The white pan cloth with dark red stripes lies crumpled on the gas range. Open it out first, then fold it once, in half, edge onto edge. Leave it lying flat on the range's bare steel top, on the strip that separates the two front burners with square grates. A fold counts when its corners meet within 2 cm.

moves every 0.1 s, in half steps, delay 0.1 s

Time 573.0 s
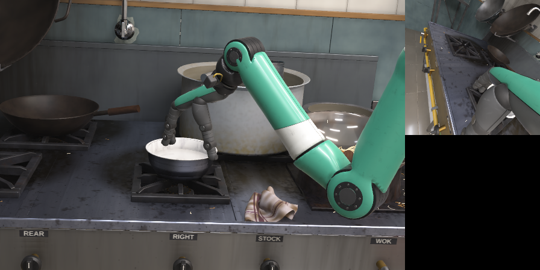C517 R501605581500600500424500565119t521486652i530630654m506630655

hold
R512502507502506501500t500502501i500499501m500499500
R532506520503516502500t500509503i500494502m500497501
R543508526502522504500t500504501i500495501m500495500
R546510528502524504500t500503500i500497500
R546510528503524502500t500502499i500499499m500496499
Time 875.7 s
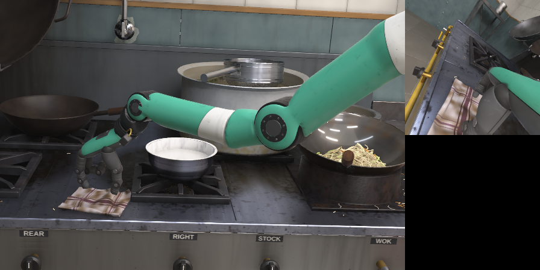C517 R443644608503599516404498529040t521516653i522599654m509554591

R509508512518496496500t500503500i500495500m500500501
R510508510518496496500t500511499i501488499m500500498
R510508510518496496500t500501500i500499500m500500501
R508520507t500499500m500500501
R502530501
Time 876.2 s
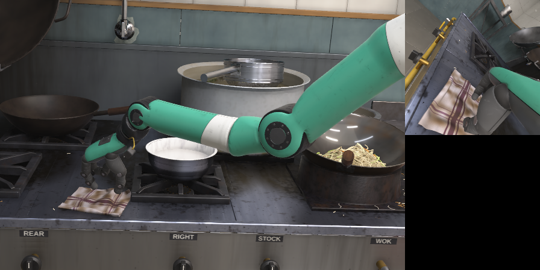C517 R446646613507594532403498525029t521524653i522591654m509554591

R499526502t500497500i500504500
R500518500t500497500
R500514500t500496500i500504500
R498514499500498500500i500502500
R494508503500494500500t500497500i500503500
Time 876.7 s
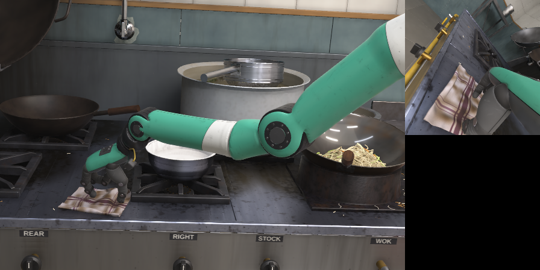C517 R447652613507594533403498525039t521517653i522598654m509554593

R492506507500492500500
R488504509500490500500t501497500i500503500
R488504509500490500500
R489504507499490502500t501497500i500503500
R486504508499488502500i500503500
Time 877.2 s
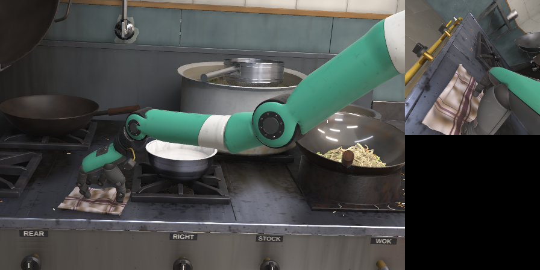C517 R444653615506594534402499518047t521511653i522602654m509554593

R486504508499488502500t501499500i500503500
R488504509501490503500t502499500i500503500
R488504509501490503500t502499500i500504500
R489502507499490502500
R494500506t501500500i500502500
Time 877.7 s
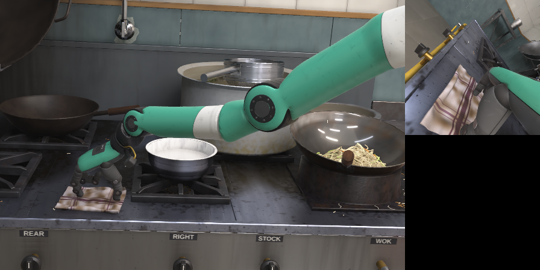C517 R440653617502594535400499508055t521506653i522607654m509554593

R499494502
R500486500500498500500t500501500
R501476498497498501500
R504466493490500501500
R509458489480500503500t499501500
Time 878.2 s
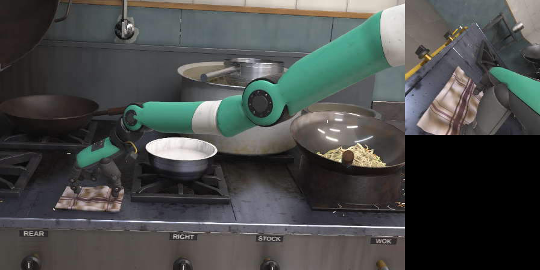C517 R439650617500594533400499504055t522506653i522609654m509554593

R511454485474500501500
R511456485472500500500
R506474490482500499500
R501490498
R500498500
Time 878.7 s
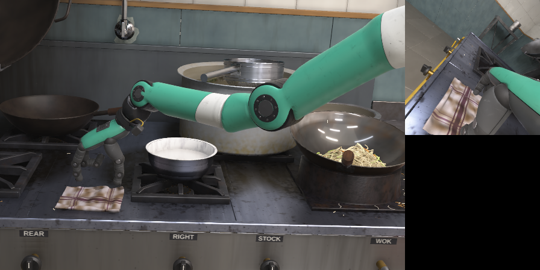C517 R441640613499599515400498505054t521507653i522609654m509554593

hold
R501498498497502501500t500499500i500502500
R508484491496510502500t500497500i500503500
R517472482495518502500t500499500i500502500
R520468477495522502500t500496500i500504500
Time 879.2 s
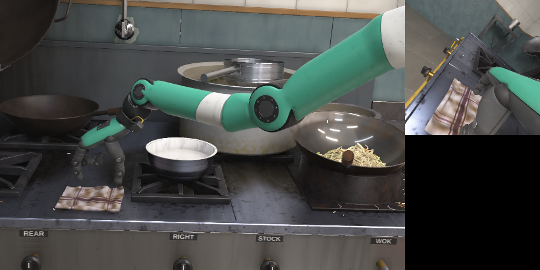C517 R442638612499599513400498508056t521506653i521610654m509554593

R520466477495524502500t500498500i500501500
R524466474495524502500t500494500i500505500
R526466474494524503500t500498500i500501500
R533466470494524503500t500494500i500506500
R542464466496526502500t500498500i500502500
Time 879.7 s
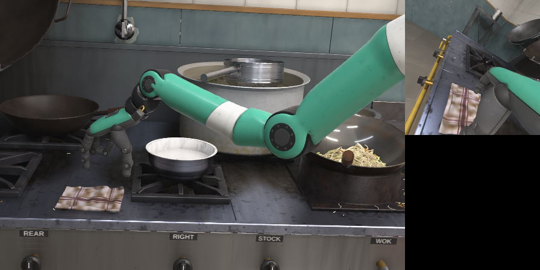C517 R448629605498600508405496530064t521501653i521615655m509554593

R551464462498528503500t500494500i500506500
R556464458498528503500t500498500i500502500
R559464457499530502500t500494500i500506500
R561462457499530502500t500498500i500502500
R562462455499530502500t500494500i500505499
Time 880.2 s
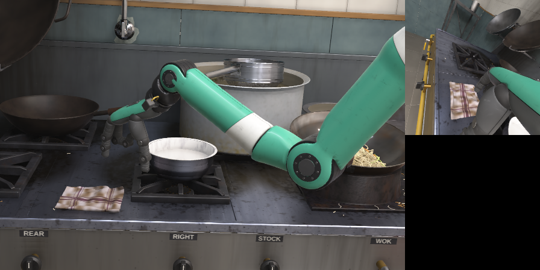C517 R462618594495600506417492555074t521494653i521622655m509554593

R561464457499530502500t500498500i500501500
R560464456499530502500t501495499i501505499
R558466459499528502500
R535478474500516500500i500503499
hold
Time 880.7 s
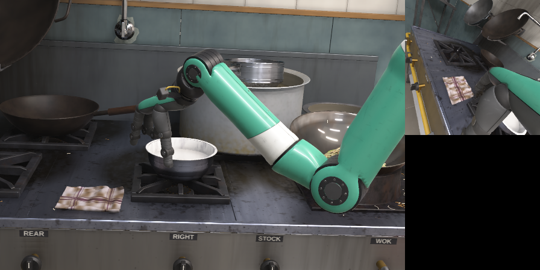C517 R479608582492599508436489576083t521488652i522627654m509554593

Rt500499500
hold
hold
hold
hold
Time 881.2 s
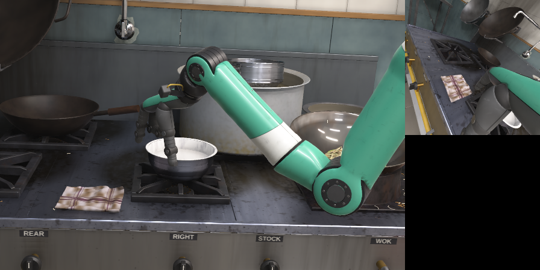C517 R480607581493599508437490577086t521486652i521629653m509554593

hold
hold
hold
hold
hold
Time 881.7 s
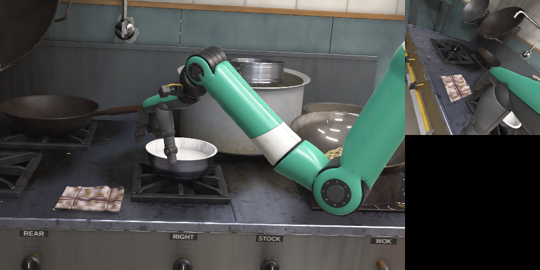C517 R480607581493599508437490577085t521486652i521629653m509554593

hold
hold
hold
hold
hold
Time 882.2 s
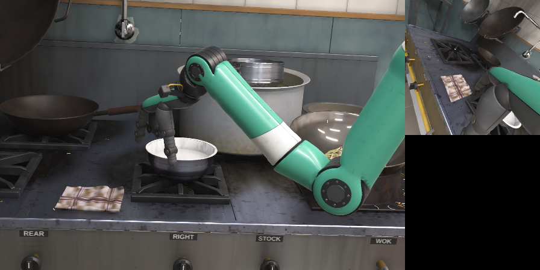C517 R480607581493599508437490577085t521486652i521629653m509554593

done
